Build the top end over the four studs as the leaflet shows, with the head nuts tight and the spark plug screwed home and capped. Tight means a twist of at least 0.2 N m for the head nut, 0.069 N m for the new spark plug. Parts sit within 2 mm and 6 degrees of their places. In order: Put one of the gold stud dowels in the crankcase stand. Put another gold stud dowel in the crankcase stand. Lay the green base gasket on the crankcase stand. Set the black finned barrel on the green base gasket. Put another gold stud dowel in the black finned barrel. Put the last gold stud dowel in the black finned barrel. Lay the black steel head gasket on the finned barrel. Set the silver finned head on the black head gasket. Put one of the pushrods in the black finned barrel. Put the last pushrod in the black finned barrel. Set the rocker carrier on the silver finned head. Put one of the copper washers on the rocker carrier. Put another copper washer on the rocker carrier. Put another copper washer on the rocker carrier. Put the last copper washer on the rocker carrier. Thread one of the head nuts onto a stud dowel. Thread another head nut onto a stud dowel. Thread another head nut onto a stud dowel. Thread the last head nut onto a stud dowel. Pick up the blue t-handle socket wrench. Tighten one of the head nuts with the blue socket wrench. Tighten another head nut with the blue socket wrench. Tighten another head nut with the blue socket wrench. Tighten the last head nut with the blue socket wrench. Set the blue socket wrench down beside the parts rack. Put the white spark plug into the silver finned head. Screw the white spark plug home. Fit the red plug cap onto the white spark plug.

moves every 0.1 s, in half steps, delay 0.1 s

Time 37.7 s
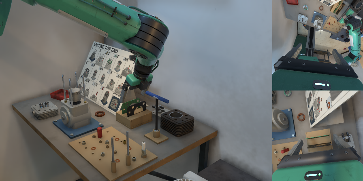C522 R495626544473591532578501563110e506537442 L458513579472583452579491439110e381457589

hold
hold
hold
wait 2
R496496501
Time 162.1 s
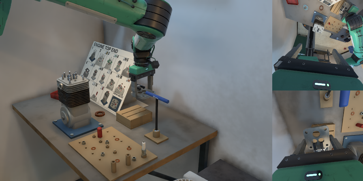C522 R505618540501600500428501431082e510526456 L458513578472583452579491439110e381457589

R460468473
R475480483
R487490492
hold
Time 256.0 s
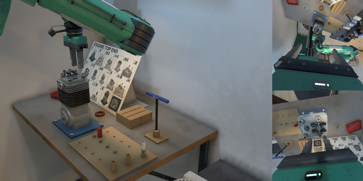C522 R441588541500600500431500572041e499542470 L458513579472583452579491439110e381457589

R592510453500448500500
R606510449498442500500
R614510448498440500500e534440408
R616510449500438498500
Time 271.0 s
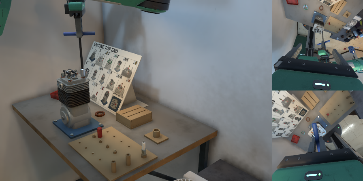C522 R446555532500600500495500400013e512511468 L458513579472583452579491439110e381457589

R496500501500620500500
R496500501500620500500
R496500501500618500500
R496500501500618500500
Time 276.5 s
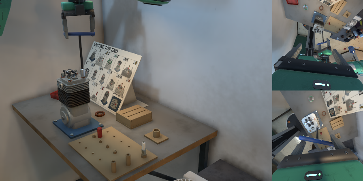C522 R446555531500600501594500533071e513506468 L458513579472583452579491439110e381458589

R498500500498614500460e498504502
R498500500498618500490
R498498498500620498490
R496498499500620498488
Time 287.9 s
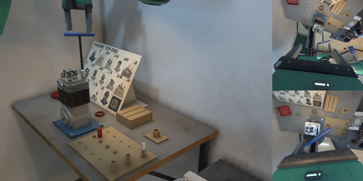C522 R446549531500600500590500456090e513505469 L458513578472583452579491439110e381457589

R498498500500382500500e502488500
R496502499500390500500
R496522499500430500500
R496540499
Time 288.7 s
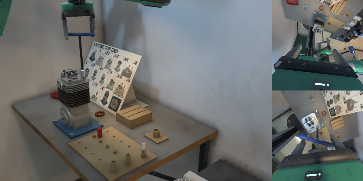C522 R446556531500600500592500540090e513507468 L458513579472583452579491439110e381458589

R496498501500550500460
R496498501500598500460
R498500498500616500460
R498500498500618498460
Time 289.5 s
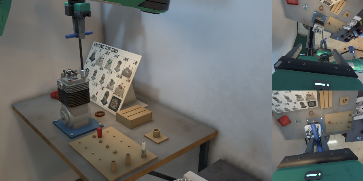C522 R446556532500600500558500418015e512511468 L458513579472583452579491439110e381458589

R496498501500618500500
R498498498500620500500
R498498498500620500500
R496498499500618500500
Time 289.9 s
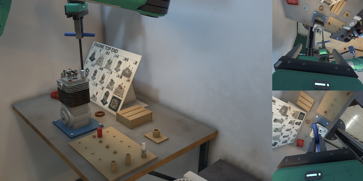C522 R446556532500600500472500404013e511513467 L458513579472583452579491439110e381458589

R496498501500618500500
R496498501500618500500e496508503
R496498501500618500500
R496498501500620500500
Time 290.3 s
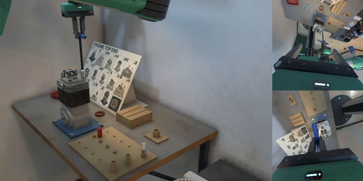C522 R446556532500600500404500471013e511517468 L458513579472583452579491439110e381457589

R496498501500620500500e504492499
R496498499502618500500e508480497
R498498498502618500500
R498498500502618500500
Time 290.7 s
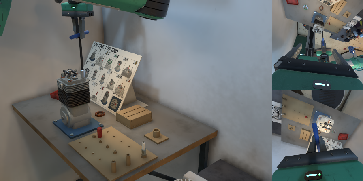C522 R446556531500600500412500547013e511515468 L458513579472583452579491439110e381458589

R498498500500620500500
R496498501500620500500e498506500
R496498501502618500500e504482499
R496498501502610500514
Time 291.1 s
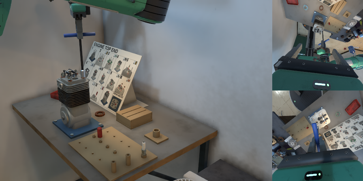C522 R446556531500600499482501598013e510518468 L458513579472583452579491439110e381457589

R498498500502570500509
hold
hold
R496498499500500500500
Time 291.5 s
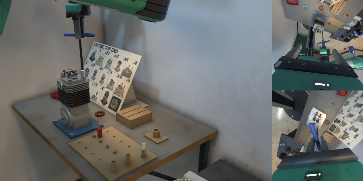C522 R446556532500600500523500597022e511517467 L458513579472583452579491439110e381457589

hold
hold
R496498501
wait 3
R496474499500450498540
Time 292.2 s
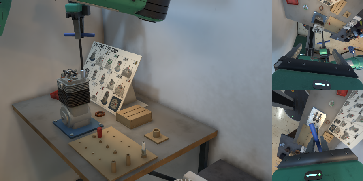C522 R446556532500600500523500597022e511517467 L458513579472583452579491439110e381457589

R496456499500402498540e509460509
R496466501500384500540e507466505
R498486498500382500535
R498496498500382500500
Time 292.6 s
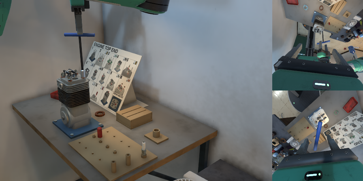C522 R446550532500600500466500594073e512511469 L458513579472583452579491439110e381457589

R498498498500382500500
R496498501500382500500
R496498501500382498500
R496498499500382498500
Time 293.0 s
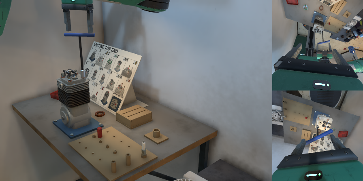C522 R446550531499600500406499533090e512510468 L458513579472583452579491439110e381457589

R496502499500390500500
R498524498500432500500e501504494
R498542498500476500500
R498530500
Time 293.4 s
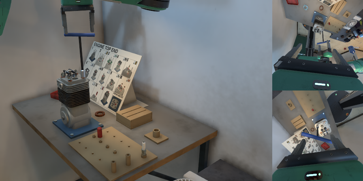C522 R446552531500600500408500461090e512509468 L458513579472583452579491439110e381457589

R498510500
hold
hold
R496498499500500498460
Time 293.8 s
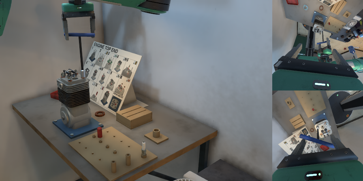C522 R446556532499600500408500460090e512511467 L458513579472583452579491439110e381457589

R496498499500500498460
R496498501500500500460
R496498501500500500460
R498498498500500500460
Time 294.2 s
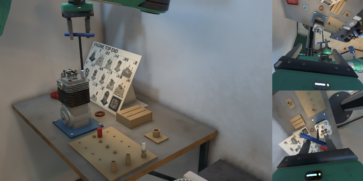C522 R446556532500600500408500460046e512511468 L458513579472583452579491439110e381457589

R498498498500500500476
hold
hold
R496498501500504500500
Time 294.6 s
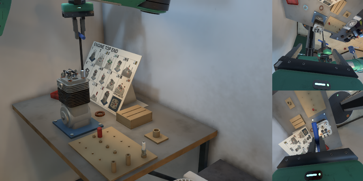C522 R446556531500600500408500460013e512511467 L458513579472583452579491439110e381458589

R496498501500522500500
R496496499500540500500
R496496499500548500500
R496496499500550500500
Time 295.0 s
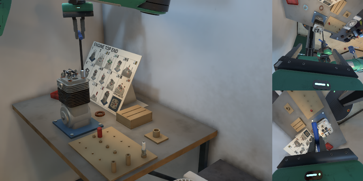C522 R446556531500600500402500479013e512512467 L458513579472583452579491439110e381458589

R496496499500550500500
R496496499500550500500
R496496499500550500500
R496496499500550500500
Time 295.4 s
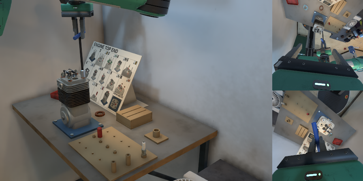C522 R446556531500600500401500517013e511513467 L458513579472583452579491439110e381457589

R496496501500550500500
R496496501500552500500e502498500
R496496499500552500500
R498496498500552500500
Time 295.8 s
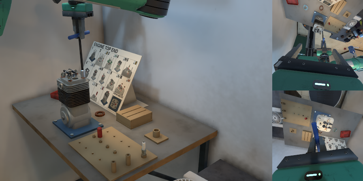C522 R446556531500600500414500552013e511514468 L458513579472583452579491439110e381457589

R498496498500552500500
R496496499500550500500
R496496501500538500500
R496496501500526500500
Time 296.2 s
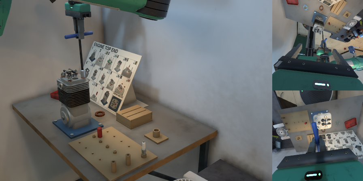C522 R446556531500600500437500578013e511515467 L458513579472583452579491439110e381457589

R496496501502522500500
R496496501502522500500
R496496501500520500500
R496496501500520500500
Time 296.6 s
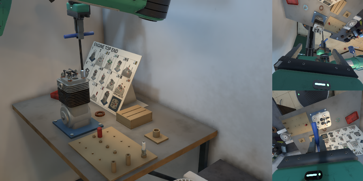C522 R446556531500600500448500586013e511516467 L458513579472583452579491439110e381457589

R496496501502522500500
R496496501502522500500
R496496501502522500500
R496498499500498500500
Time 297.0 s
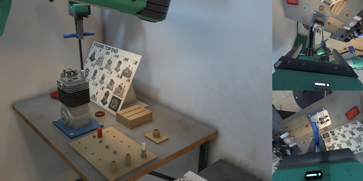C522 R446556531499600500459500591013e511517467 L458513579472583452579491439110e381457589

hold
hold
hold
hold
R496486501
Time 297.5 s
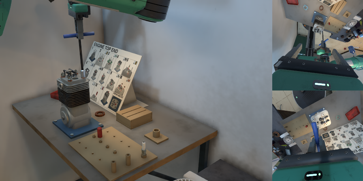C522 R446556531500600500457500590013e511517467 L458513579472583452579491439110e381458589

R496472501500492500500
R494462501500454500500
R494460499500414500500e507454509
R494472499500394500500e509444507
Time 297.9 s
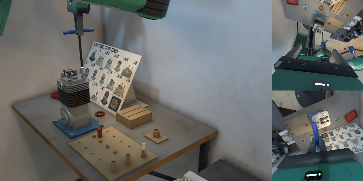C522 R446552531499600500444500583013e511514469 L458513579472583452579491439110e381458589

R494486499500392500500
R490494499500392500500
R486496500500390500500
R482498503500390500500
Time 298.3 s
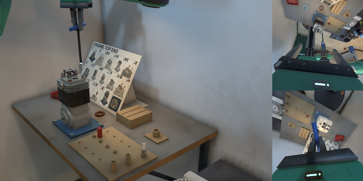C522 R445548531500600499400500507013e512507471 L458513579472583452579491439110e381458589

R478498501502390500500e494494517
R474498502502392500500e493492521
R472496502500392500500e497492521
R472498500500390500500
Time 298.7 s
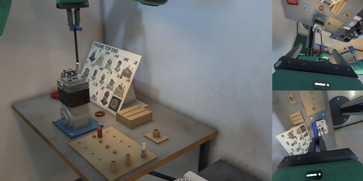C522 R441548532500600500420500440013e511506473 L458513579472583452579491439110e381457589

R472498500500390500500
R470496502502390500500
R470496502502390500500
R470496502500392500500
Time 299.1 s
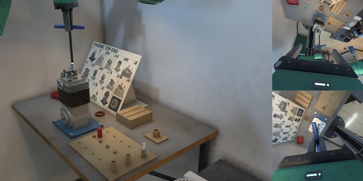C522 R435548532500600500490500400013e510505479 L458513579472583452579491439110e381458589

R472496502500392500500
R472496502500390500500
R474496500502390500500
R476498501502390500500e494492517
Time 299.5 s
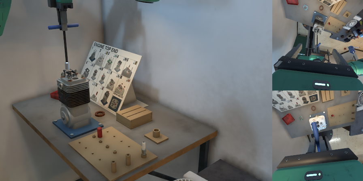C522 R430548533500600500567500425013e507505484 L458513579472583452579491439110e381457589

R480498501500392500500e492490517
R484496500500392500500e494492513
R488498500500390500500
R492502499500390500500
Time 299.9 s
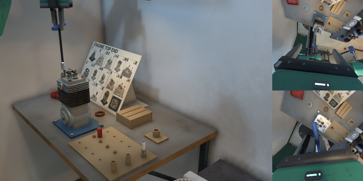C522 R426548533500600500600500498013e506503488 L458513579472583452579491439110e381458589

R494506499500398500500
R496508501502436500500
R498508500
R498504498500496500500
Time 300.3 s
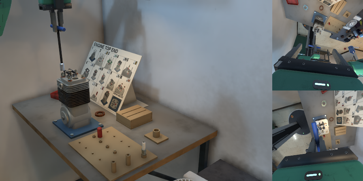C522 R425550533500600500578500563013e506504489 L458513579472583452579491439110e381458589

hold
hold
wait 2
R496500501
R494502501
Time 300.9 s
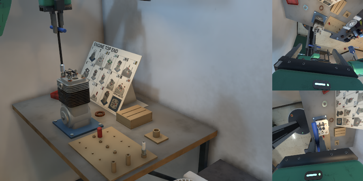C522 R425551533500600500578500563013e506504489 L458513579472583452579491439110e381458589

R494506499
R496508499
R496510499
R496510499
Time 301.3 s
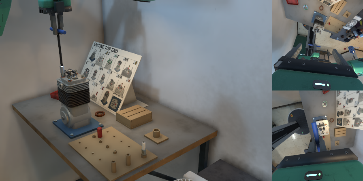C522 R425553533500600500578500563013e505505489 L458513579472583452579491439110e381458589

R496508499
R496504499
R496502499
hold
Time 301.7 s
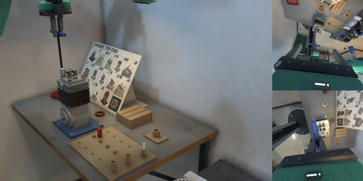C522 R424555533500600500578500563013e505506489 L458513579472583452579491439110e381458589

hold
R496500501500546500500
R496500501500592500500
R498500500500608502500
R498500500500610502500
